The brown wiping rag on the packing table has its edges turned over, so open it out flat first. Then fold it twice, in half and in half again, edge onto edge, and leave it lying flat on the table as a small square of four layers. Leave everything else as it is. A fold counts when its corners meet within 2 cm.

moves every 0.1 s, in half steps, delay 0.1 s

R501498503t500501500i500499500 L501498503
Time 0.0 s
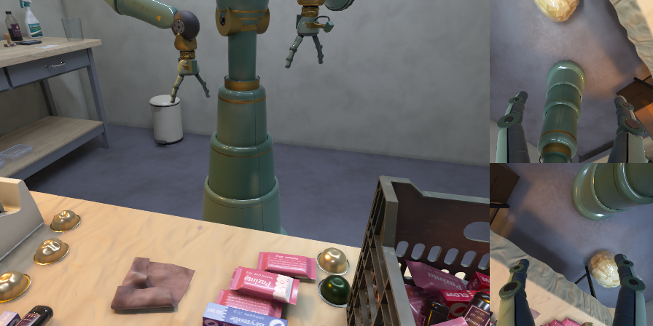C529 R463561452500600500586500552083t500451596i500549597e410493475 L533535439500600500414500448083t500550596i500451597e563500495

R502486484498504499500t500509500i500488500
R502466456494510500500t500512500
R503452437492516499500t500511499i500490499
R502448432492518499500t500508499i500490499
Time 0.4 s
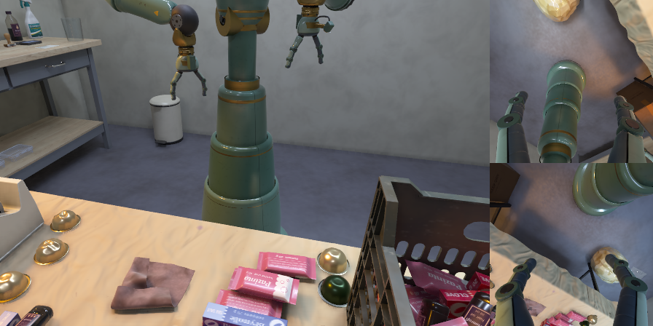C529 R463556446500600497588501547067t500460597i500538597e410492473 L533535439500600500414500448083t500550596i500451597e563500495

R502448432492516499500t500507500i500489500
R504448435494516500500t500506500i500488500
R504448435494516500500t500505500i500489500
R502450434492516499500t500505500i500495500
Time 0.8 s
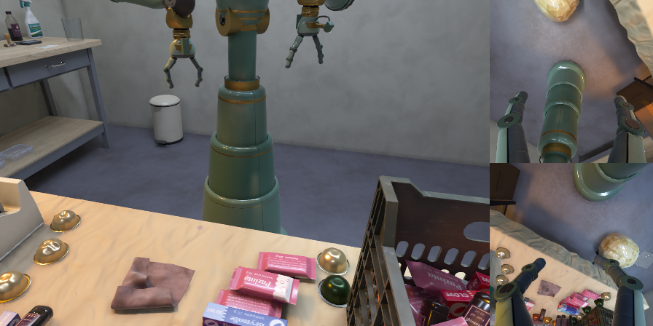C529 R464546431500600492593503536047t500469596i500526597e411489467 L533535439500600500414500448083t500550596i500451597e563500495

R504450435492516499500t500507500i500495500
R504450435493516497500t500508500
R503450437493516497500t500502500i500491499
R503452437493514497500t500513496i500476491
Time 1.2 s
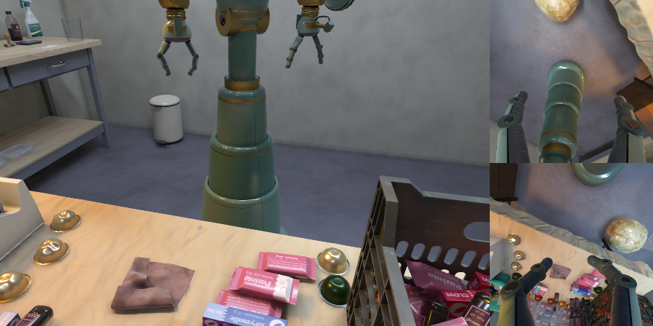C529 R464535416500599487597503525033t500477596i500521597e414488461 L533535439500600500414500448083t500550596i500451597e563500495

R502452439493514497500t500506499i500493498
R502452439492514499500t500501501i500507502
R504452439492516499500i500514504
R504452439493516497500
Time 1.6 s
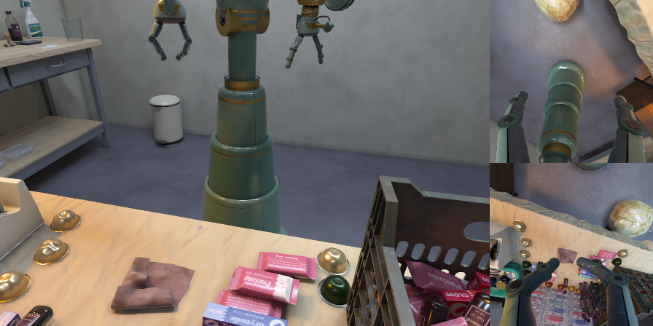C529 R465525402500598482599503514021t500482596i500513596e418488454 L533535439500600500414500448083t500550596i500451597e563500495

R502452439493514497500
R501454441491514496500
R503454441491514495500
R503454441493514495500
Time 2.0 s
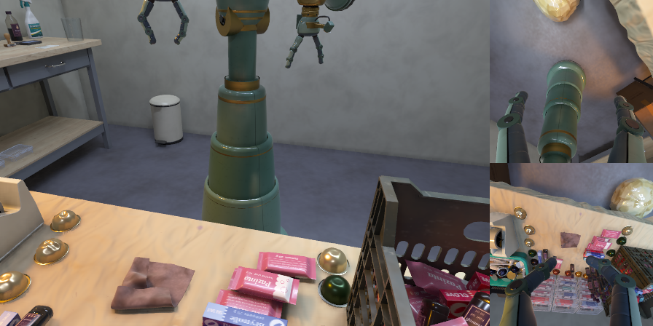C529 R465516388500597476600500503029t500480597i500520597e425487447 L533535439500600500414500448083t500550596i500451597e563500495

R503454441493514497500
R503454443493514497500
R503454443493514497500
R503454443493514495500
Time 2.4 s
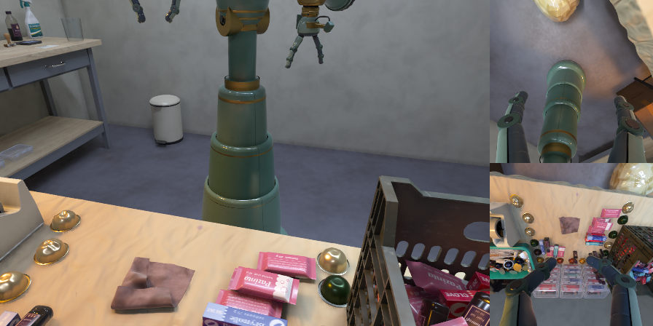C529 R466506375501596472600497492030t500480597i500520597e433484440 L533535439500600500414500448083t500550596i500451597e563500495

R503454443493514495500
R504456446493512495500
R504456446493512495500
R504456446493514495500
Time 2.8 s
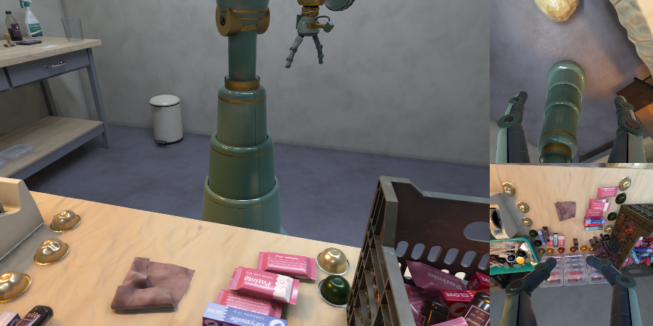C529 R466497362501595467598493483030t500480597i500520597e443478433 L533535439500600500414500448083t500550596i500451597e563500495

R502466462494510498500
R501484485
hold
R500498506498500499500
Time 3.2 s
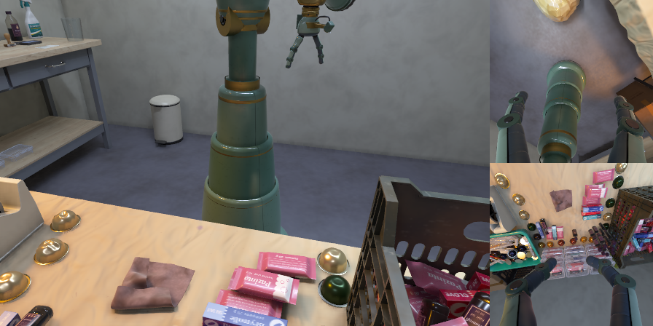C529 R466492354501594465597491478030t500480597i500520597e451470429 L534535439500600500414500448083t500550596i500451597e563500495

hold
hold
hold
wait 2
R501496509
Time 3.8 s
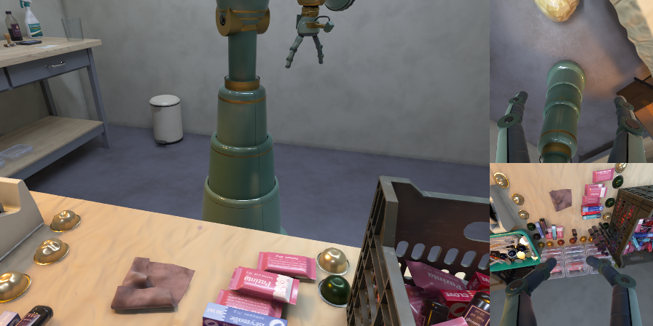C529 R466492354501593464597491478030t500480597i500520597e450470429 L533535439500600500414500448083t500550596i500451597e563500495

hold
R502496507
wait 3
R500500506 L500500504
R500504506e507506498 L500506504e494510500
